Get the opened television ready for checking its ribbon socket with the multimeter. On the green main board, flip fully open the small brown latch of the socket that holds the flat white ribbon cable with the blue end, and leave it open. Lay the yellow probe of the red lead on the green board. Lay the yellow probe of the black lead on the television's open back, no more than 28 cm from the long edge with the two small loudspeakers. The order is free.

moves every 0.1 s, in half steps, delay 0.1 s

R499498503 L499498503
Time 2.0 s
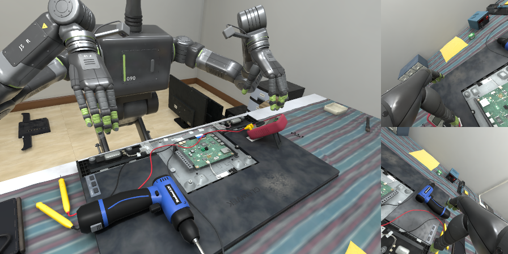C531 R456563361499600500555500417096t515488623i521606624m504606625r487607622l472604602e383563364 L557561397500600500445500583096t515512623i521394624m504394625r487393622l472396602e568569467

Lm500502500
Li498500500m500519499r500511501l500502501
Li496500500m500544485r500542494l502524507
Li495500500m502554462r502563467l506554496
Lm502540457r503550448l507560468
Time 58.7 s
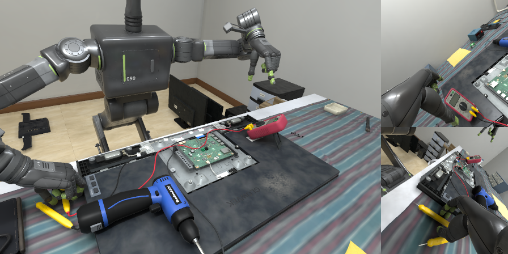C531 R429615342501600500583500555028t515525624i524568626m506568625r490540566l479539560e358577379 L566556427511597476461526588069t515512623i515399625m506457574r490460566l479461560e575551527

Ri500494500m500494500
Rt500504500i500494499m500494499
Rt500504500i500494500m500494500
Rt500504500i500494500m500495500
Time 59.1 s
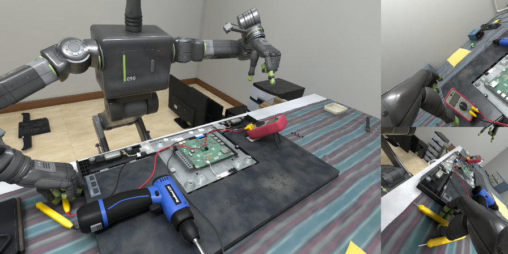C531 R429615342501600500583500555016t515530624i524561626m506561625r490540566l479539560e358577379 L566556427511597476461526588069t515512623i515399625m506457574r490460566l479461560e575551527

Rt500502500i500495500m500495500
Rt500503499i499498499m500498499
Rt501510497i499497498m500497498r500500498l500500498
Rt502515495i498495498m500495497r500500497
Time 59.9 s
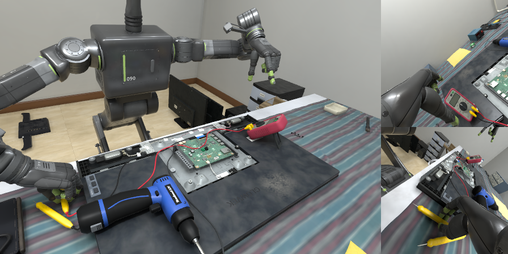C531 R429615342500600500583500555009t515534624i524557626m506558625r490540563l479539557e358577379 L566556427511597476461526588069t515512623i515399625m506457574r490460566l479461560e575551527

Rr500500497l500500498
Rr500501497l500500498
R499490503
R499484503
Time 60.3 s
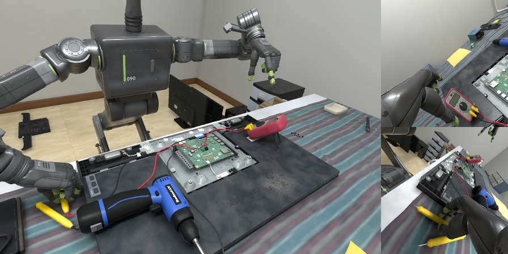C531 R429615342500600500583500555009t515533624i524557625m506557625r490540559l479540554e358577379 L566556427511597476461526588069t515512623i515399625m506457574r490460566l479461560e575551527

R498476501r499501498l500501498
R498472501
R498468501
R499468503r500502499l500501499
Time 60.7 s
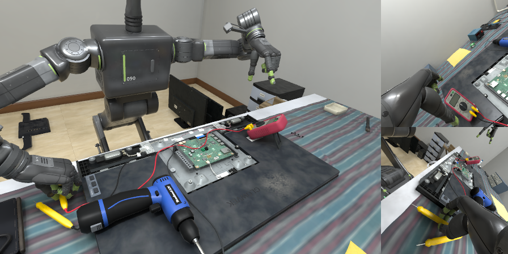C531 R429611342501600500583500555009t515533624i524556625m506557625r490541557l478541552e358576378 L566556427511597476461526588069t515512623i515399625m506457574r490460566l479461560e575551527

R501468502
R505468502500502500500
R504468503
R503468505500504500500
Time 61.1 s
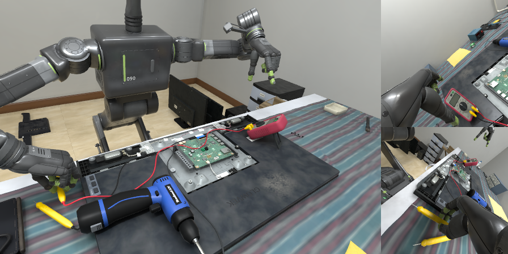C531 R430605342501600500584500555009t515533624i524556625m506557625r490543556l478542551e359575377 L566556427511597476461526588069t515512623i515399625m506457574r490460566l479461560e575551527

R503470505500504500500
R504474507500504500500
R504478507500504500500
R501482506500504500500
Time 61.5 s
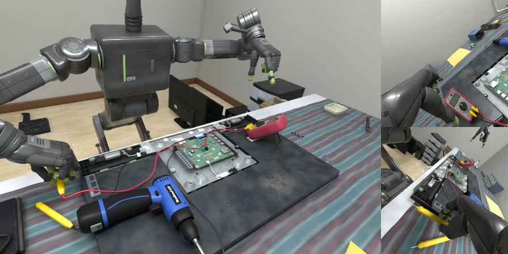C531 R430599343500600500585500553009t515533624i524556625m506557625r490543556l478542551e359574377 L566556427511597476461526588069t515512623i515399625m506457574r490460566l479461560e575551527

hold
hold
R500498500
hold
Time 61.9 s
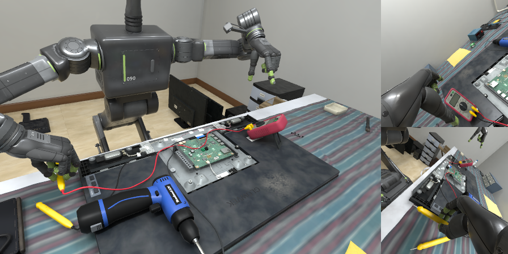C531 R431597343500600500586500551009t515533624i524556625m506557625r490543556l478542551e359573377 L566556427511597476461526588069t515512623i515399625m506457574r490460566l479461560e575551527

hold
R506488508500504500500
R514480513500508500500
R520472517500510500500
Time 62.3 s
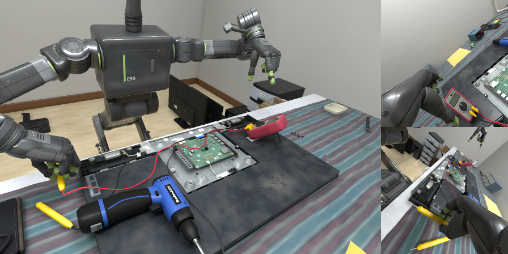C531 R431596343500600500586500550009t515533624i524556625m506557625r490543556l478542551e359573377 L566556427511597476461526588069t515512623i515399625m506457574r490460566l479461560e575551527

R523470519500512500500
R531468520499514498500
R535468520499516498500
R538468521500516500500
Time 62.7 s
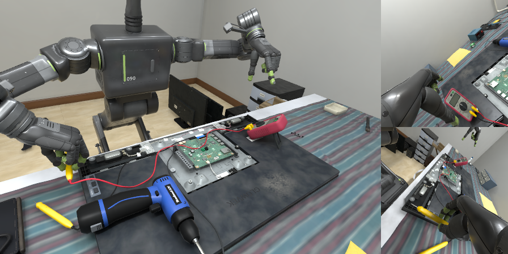C531 R436591347500600500590500543009t515533624i524556625m506557625r490543556l478542551e360572376 L566556427511597476461526588069t515512623i515399625m506457574r490460566l479461560e575551527

R539470523500518500500
R540476525500518500500e512492492
R541482524500520500500
R545488526500520500500
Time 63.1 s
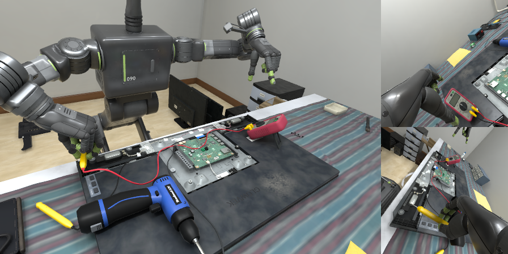C531 R445585351500600500595500531009t515533624i524556625m506557625r490543556l478542551e363571374 L566556427511597476461526588069t515512623i515399625m506457574r490460566l479461560e575551527

R550492526499522498500
R552494527499522498500
R551492530499522498500
R552494532500522500500
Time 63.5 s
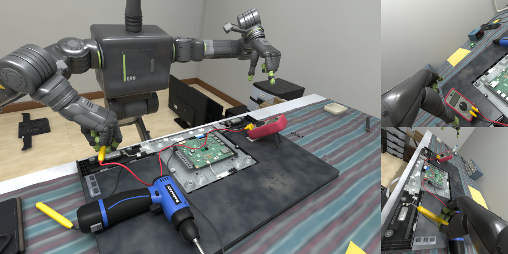C531 R455584357500600499599500516009t515533624i524556625m506557625r490543556l478542551e368571371 L566556427511597476461526588069t515512623i515399625m506457574r490460566l479461560e575551528

R550494532500522500500
R552496532500522500500
R553496529499522498500
R552496527499522498500
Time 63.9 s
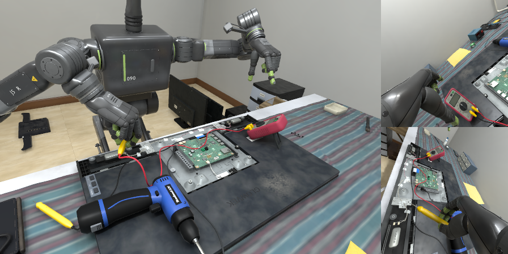C531 R466583363500600500600500499009t515533624i524556625m506557625r490543556l478542551e376572368 L567556427511597476461526588069t515512623i515399625m506457574r490460566l479461560e575551528

R552496527500522500500
R550494528500520500500
R548492527499520498500
R543492523499520498500
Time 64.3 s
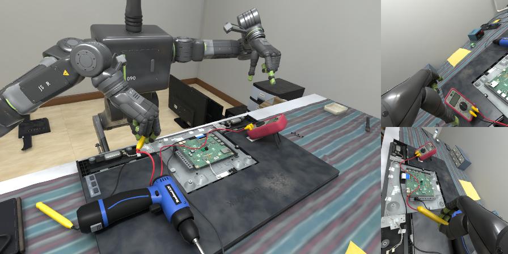C531 R478582369500600500599500484009t515533624i524556625m506557625r490543556l478542551e387572365 L567556427511597476461526588069t515512623i515399625m506457574r490460566l479461560e575551528

R540496517500518500500
R540496517500516500500t502515495
R538498521500514500500
R532498519499512498500
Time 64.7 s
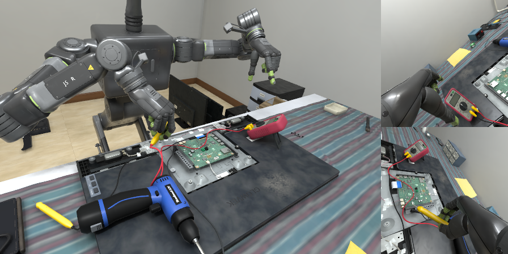C531 R487582373500600500596500471009t515533624i524557625m506557625r490543556l478542551e398572363 L567556427511597476461526588069t515512623i515399625m506457574r490460566l479461560e575551528

R524500517499510498500
R512498510500506500500
hold
R498498501
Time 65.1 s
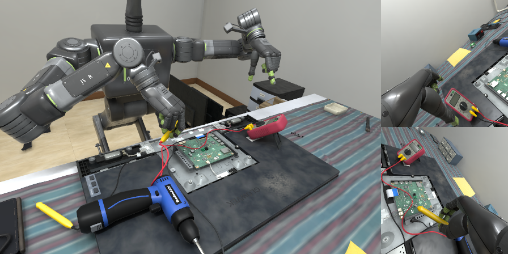C531 R493582376500600499593500464009t515533624i524557625m506557625r490543556l478542551e405571363 L567556427511597476461526588069t515512623i515399625m506457574r490460566l479461560e575551528

hold
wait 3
R496498500
hold
hold
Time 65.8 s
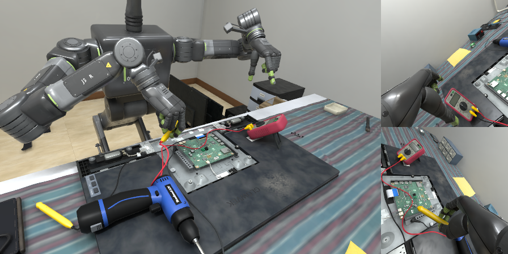C531 R493582376500600499593500464009t515533624i524557625m506557625r490543556l478542551e405571363 L567556427511597476461526588069t515512623i515399625m506457574r490460566l479461560e575551528

hold
R506498503500504500500
R515498508500510500500
R524500512500512500500
R529500512499514498500
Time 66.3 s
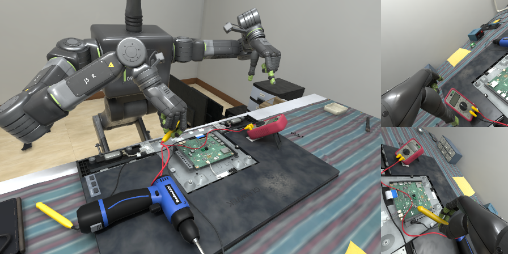C531 R495582377499600500592500461009t515533624i524557625m506557625r490543556l478542551e407571363 L567556427511597476461526588069t515512623i515399625m506457574r490460566l479461560e575551528

R531502513499514498500
R532502515500516500500e540490504
R532504515500516500500
R533506512499516498500
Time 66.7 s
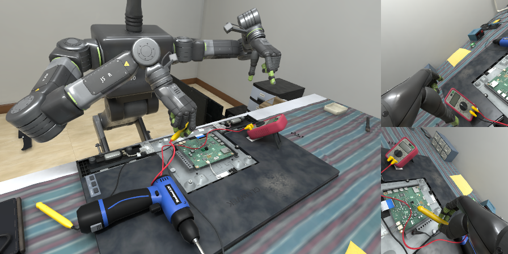C531 R502583379500600500587500451009t515533624i524557625m506557625r490543556l478542551e415570364 L567556427511597476461526588069t515512623i515399625m506457574r490460566l479461560e575551528

R532514515500516500500
R531516513500518500500
R530516514500516500500
R529514512499514498500
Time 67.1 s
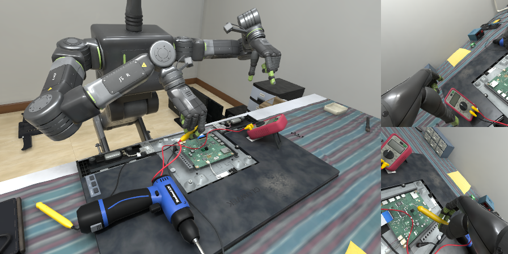C531 R509586382499600500581500441009t515533624i524557625m506557625r490543556l478542551e424570366 L567556427511597476461526588069t515512623i515399625m506457574r490460566l479461560e575551528

R526514511499514498500
R525516510500514500500
R522520509500512500500
R522526507500510500500
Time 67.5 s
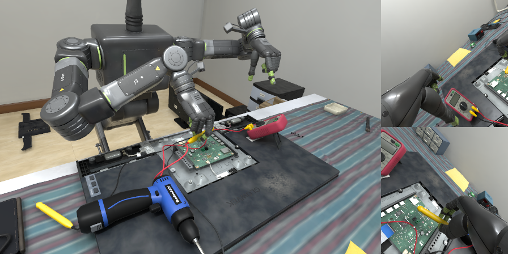C531 R515589384500600500574500433009t515533624i524557625m506557625r490543556l478542551e431571368 L567556427511597476461526588069t515512623i515399625m506457574r490460566l479461560e575551528

R517532507499508498500
R515536508499508498500e511500503
R511534508500508500500e508488498
R510530506500506500500e508494503
